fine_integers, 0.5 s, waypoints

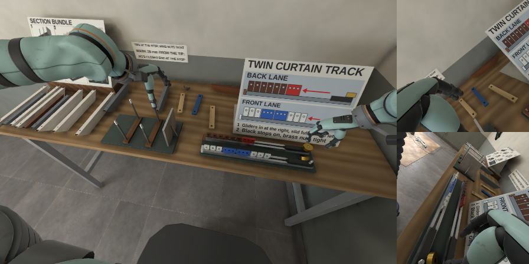R 484 -300 123, -11 -3 -99, 32 95 -6, 26, tips 12 13 105, 13 66 106, 5 37 62. L 468 203 262, 7 -22 -97, -99 8 -9, 81, tips 13 10 103, 18 -87 105, 4 -89 105. Base. Head 12 46. Camera 122 16 551, 61 14 -78, 20 -98 -2
48367,-29971,12316,-4909,-29997,703,2594,1231,1276,10456,1289,6598,10564,503,3662,6233,46845,20308,26177,20401,-22362,3189,8060,1251,1010,10333,1775,-8730,10485,354,-8940,10540,0,0,0,2011,8005

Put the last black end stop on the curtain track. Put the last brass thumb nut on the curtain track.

49055,-29527,9678,350,-29693,1531,2596,1247,1268,10457,1266,6595,10577,496,3678,6208,46829,20326,26180,20395,-22359,3204,8060,1264,1045,10361,1777,-8939,10478,361,-9011,10523,0,2,0,2039,7993
